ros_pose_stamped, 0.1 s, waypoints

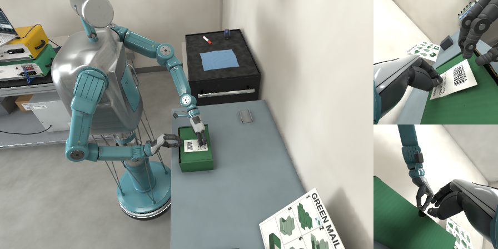R 333 -224 106, 95 -3 -31, 31 -1 95, 14, tips 15 33 124, 21 61 125, 4 62 125. L 441 -230 89, 13 -36 -92, -30 88 -38, 0, tips 14 -48 121, 22 -49 125, 4 -48 123. Base. Camera 407 -995 988, -2 71 -70, 99 -6 -9
right_pose: {position: {x: 0.3325, y: -0.2244, z: 0.1062}, orientation: {x: 0.580, y: 0.564, z: 0.410, w: 0.421}}
right_gripper: {position: 0.0138}
right_thumb: {thumb_x: 0.0151, thumb_y: 0.0327, thumb_z: 0.1244}
right_index: {index_x: 0.0208, index_y: 0.0613, index_z: 0.1252}
right_middle: {middle_x: 0.0044, middle_y: 0.0616, middle_z: 0.1254}
left_pose: {position: {x: 0.4411, y: -0.2296, z: 0.0891}, orientation: {x: -0.160, y: 0.968, z: -0.191, w: 0.034}}
left_gripper: {position: 0.0000}
left_thumb: {thumb_x: 0.0136, thumb_y: -0.0479, thumb_z: 0.1214}
left_index: {index_x: 0.0218, index_y: -0.0492, index_z: 0.1249}
left_middle: {middle_x: 0.0038, middle_y: -0.0482, middle_z: 0.1230}
base: {forward: 0.0000, left: 0.0000, turn_left: 0.000}

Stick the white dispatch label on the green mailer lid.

right_pose: {position: {x: 0.3264, y: -0.2245, z: 0.1051}, orientation: {x: 0.580, y: 0.565, z: 0.408, w: 0.422}}
right_gripper: {position: 0.0133}
right_thumb: {thumb_x: 0.0146, thumb_y: 0.0327, thumb_z: 0.1237}
right_middle: {middle_x: 0.0044, middle_y: 0.0602, middle_z: 0.1246}
left_pose: {position: {x: 0.4411, y: -0.2271, z: 0.0818}, orientation: {x: -0.164, y: 0.969, z: -0.185, w: 0.032}}
left_thumb: {thumb_x: 0.0196, thumb_y: -0.0745, thumb_z: 0.1058}
left_index: {index_x: 0.0184, index_y: -0.0273, index_z: 0.1124}
left_middle: {middle_x: 0.0048, middle_y: -0.0391, middle_z: 0.1183}
base: {forward: 0.0000, left: -0.0003, turn_left: 0.000}
